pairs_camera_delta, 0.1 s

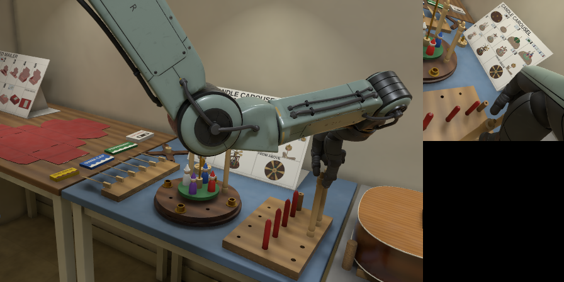R 261 81 843, -8 92 38, -12 -39 91, 19, tips 19 29 148, 20 83 150, 8 52 90, -13 48 79. Base. Camera 527, 7 -94 -34

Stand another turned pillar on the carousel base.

position x=+0 y=+2 z=+1 rotation rx=+0.1 ry=+0.1 rz=-0.2 grip=-6 thumb thumb_x=+0 thumb_y=+4 thumb_z=+0 index index_x=+0 index_y=-5 index_z=+0 middle middle_x=+0 middle_y=+0 middle_z=+0 ring ring_x=+0 ring_y=+0 ring_z=+0
